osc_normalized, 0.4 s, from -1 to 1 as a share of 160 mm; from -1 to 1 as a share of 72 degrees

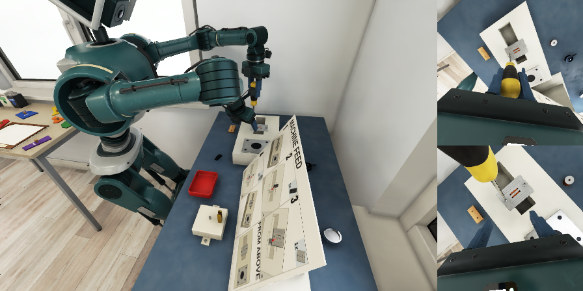R 483 22 103, 37 34 -86, 67 -74 0, 80. L 521 62 229, 0 0 -100, 46 -89 0, 29. Base. Camera 316 -705 577, 4 79 -62, 99 -10 -7

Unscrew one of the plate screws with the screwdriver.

[0.000, 0.000, 0.000, 0.000, 0.000, 0.000, -0.45, -0.008, -0.003, 0.004, -0.001, 0.001, -0.705, 1.00, 0.000, 0.000, 0.000]
